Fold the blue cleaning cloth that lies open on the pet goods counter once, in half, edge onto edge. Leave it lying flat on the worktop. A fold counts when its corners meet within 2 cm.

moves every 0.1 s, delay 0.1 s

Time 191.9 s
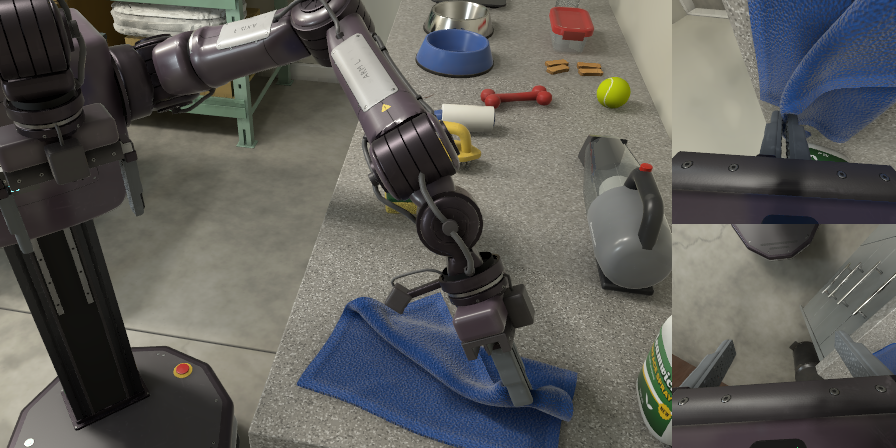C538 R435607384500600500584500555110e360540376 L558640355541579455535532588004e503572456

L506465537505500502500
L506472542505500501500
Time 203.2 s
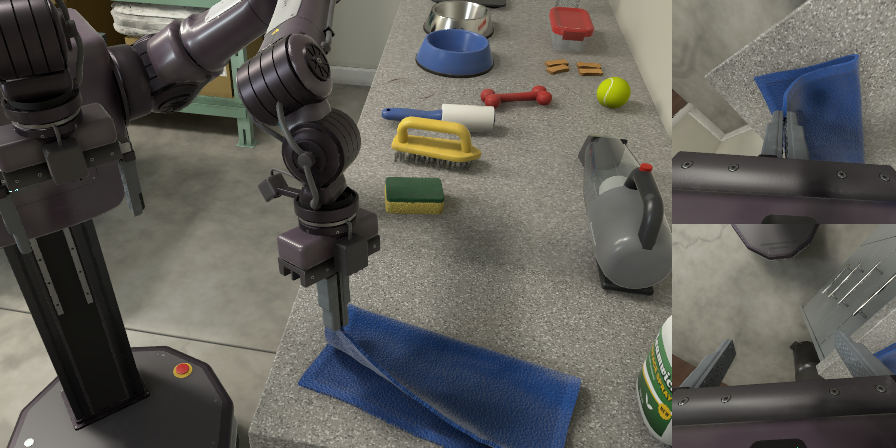C538 R435606384500600500584500555110e360540376 L505636373507597479574509566003e497558464

L485528490
L490524494499500500500
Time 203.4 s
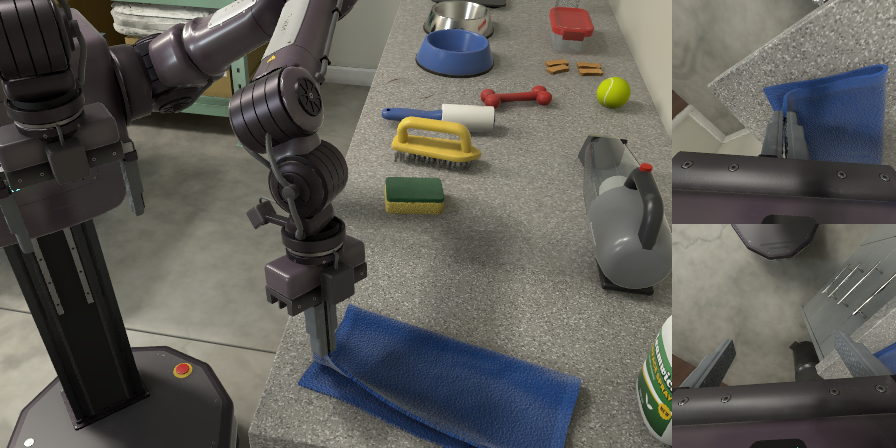C538 R436607384500600500584500555110e360540376 L501645370507597478574510566003e499563459

L494518497
L497509499
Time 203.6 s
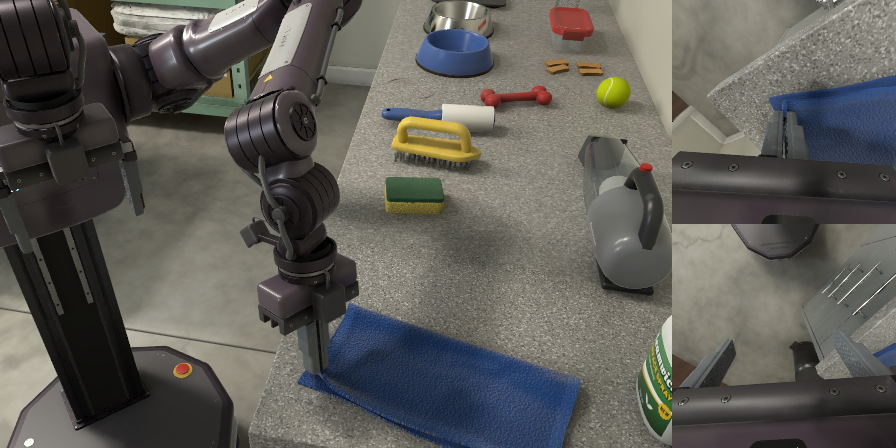C538 R435607384500600500584500555110e360540376 L499649369507597478574510566003e500564458

L499503500
hold
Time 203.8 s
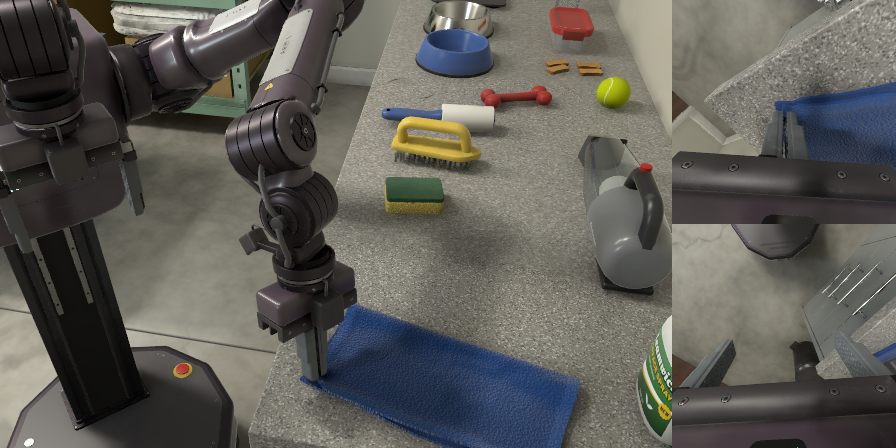C538 R435607384500600500584500555110e360540376 L499650369507597477574510566003e500565457

L499499501
L499498501500500500526
hold
